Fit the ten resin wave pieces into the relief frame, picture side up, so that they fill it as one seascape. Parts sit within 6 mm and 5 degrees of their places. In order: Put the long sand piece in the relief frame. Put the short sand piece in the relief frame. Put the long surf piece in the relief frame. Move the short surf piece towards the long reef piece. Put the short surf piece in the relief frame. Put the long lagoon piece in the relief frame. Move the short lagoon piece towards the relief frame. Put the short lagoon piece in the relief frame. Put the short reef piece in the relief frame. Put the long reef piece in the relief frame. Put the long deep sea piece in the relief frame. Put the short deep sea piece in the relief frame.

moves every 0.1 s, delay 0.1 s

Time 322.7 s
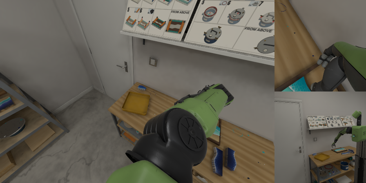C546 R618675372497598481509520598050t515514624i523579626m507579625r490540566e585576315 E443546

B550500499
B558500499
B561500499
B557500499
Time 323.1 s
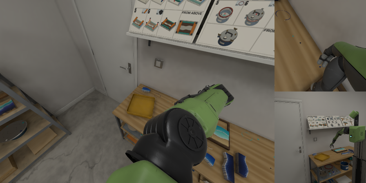C546 R618675372497598481510520598050t515514624i523579626m507579625r490540566e586577315 E443546

B549500499
B536500500
B519500500
B506500496
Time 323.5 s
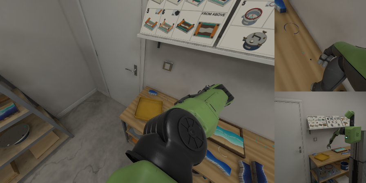C546 R618675372497598480510520598050t515514624i523579626m507579625r490540566e586576314 E443546

B500500484
B499500468
R502500498 B499500452
B500500440
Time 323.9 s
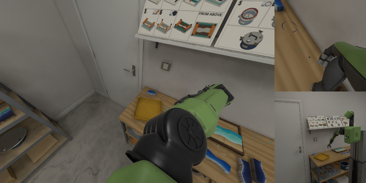C546 R618675372497598481510520598050t515514624i523579626m507579625r490540566e585576315 E443546

R500500499 B500500431
R501500499 B500500426
B500500424
B500500427
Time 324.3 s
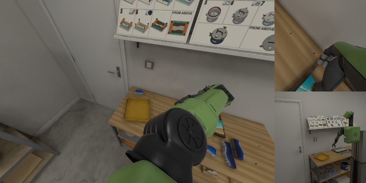C546 R619675372497598480510520598050t515514624i523579626m507579625r490540566e586577314 E443546

B500500435
B500500446
B500500459
R499499501 B500500474
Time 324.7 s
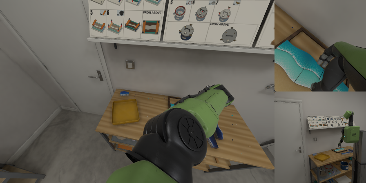C546 R618675372497598481510520598050t515514624i523579626m507579625r490540566e585577315 E443546

R498499501
R497499502
hold
R499500500
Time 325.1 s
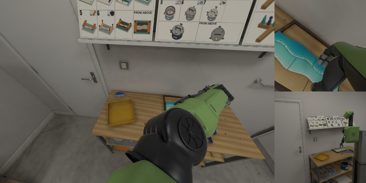C546 R618675372496598481510520598050t515514624i523579626m507579625r490540566e585577315 E443546

hold
hold
hold
hold
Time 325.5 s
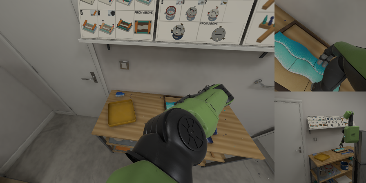C546 R618675372497598481510520598050t515514624i523579626m507579625r490540566e585576315 E443546

hold
hold
hold
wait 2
R498500501t500499500i500501500m499501500
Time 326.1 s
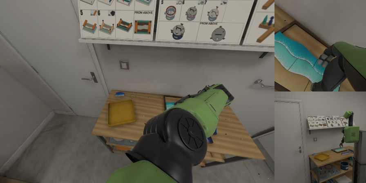C546 R618675372497598481510520598050t515514624i523579626m507579625r490540566e585576315 E443546

R492502506502499500500t500491500i500510500m499509500
R485504514503497500500t500490500i500511500m500511500
R474506522505495500500t500492500
R465506528507494500500
